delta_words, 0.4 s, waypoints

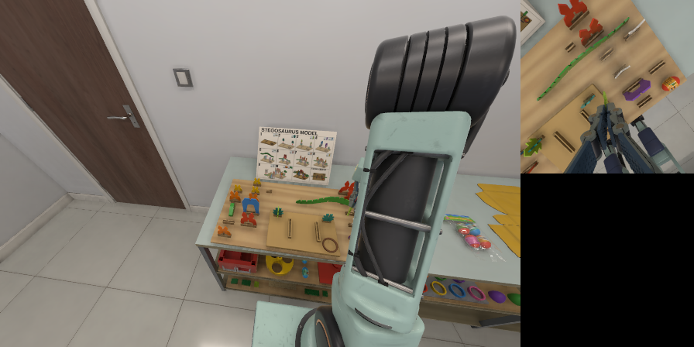R 360 532 409, 0 100 0, 84 0 -54, 3. Base. Camera 735, 0 68 73, 100 0 0

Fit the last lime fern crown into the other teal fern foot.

R left 49 down 21 away 21 ccw 23 close 3 B500500500
